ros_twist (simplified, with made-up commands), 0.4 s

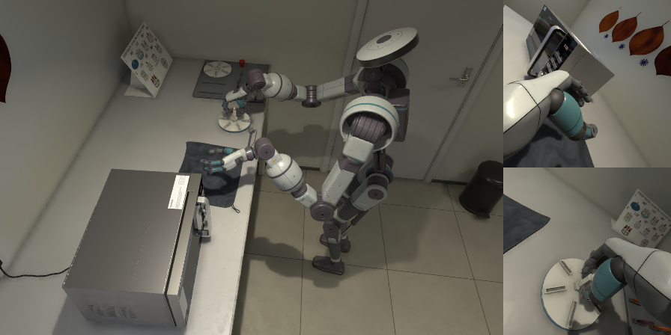R 731 11 68, 0 0 -100, 99 15 0, 30, tips 22 34 152, 33 83 154, 9 85 154. L 648 481 191, 97 0 -26, 0 -100 0, 56, tips 21 -20 153, 34 -96 154, 9 -96 154. Base. Camera 40 1543 1439, 24 -64 -73, -93 -37 2

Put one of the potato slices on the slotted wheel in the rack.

right_twist: {linear: {x: 0.003, y: -0.093, z: 0.151}, angular: {x: 0.00, y: 0.00, z: 0.01}}
right_gripper: {position: 0.036}
right_thumb: {thumb_x: -0.001, thumb_y: -0.022, thumb_z: 0.006}
right_index: {index_x: 0.003, index_y: 0.013, index_z: 0.004}
right_middle: {middle_x: 0.000, middle_y: 0.006, middle_z: 0.005}
left_twist: {linear: {x: 0.000, y: 0.000, z: 0.000}, angular: {x: 0.00, y: 0.00, z: 0.00}}
left_gripper: {position: 0.056}
left_thumb: {thumb_x: 0.000, thumb_y: 0.000, thumb_z: 0.000}
left_index: {index_x: 0.000, index_y: 0.000, index_z: 0.000}
left_middle: {middle_x: 0.000, middle_y: 0.000, middle_z: 0.000}
cmd_vel: {linear: {x: 0.000, y: 0.000}, angular: {z: 0.000}}
